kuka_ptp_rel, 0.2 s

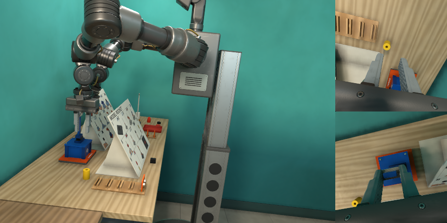R joints 98 -21 -117 75 -66 -10 7, 550 112 230, 42 0 -91, 1 -100 0, 29. L joints 108 47 -129 117 -62 0 66, 453 344 229, 0 0 -100, 100 0 0, 28. Torso joints 851. Base. Camera 120 1257 546, 2 -97 -23, -99 -4 10

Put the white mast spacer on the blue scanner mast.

R: PTP_REL {A1 -0.67, A2 -0.04, A3 -0.44, A4 -0.38, A5 0.38, A6 -0.39, A7 -0.25}
R: GRIP(0.0)
L: PTP_REL {A1 -0.02, A2 -0.01, A3 0.00, A4 -0.06, A5 0.01, A6 0.02, A7 -0.04}
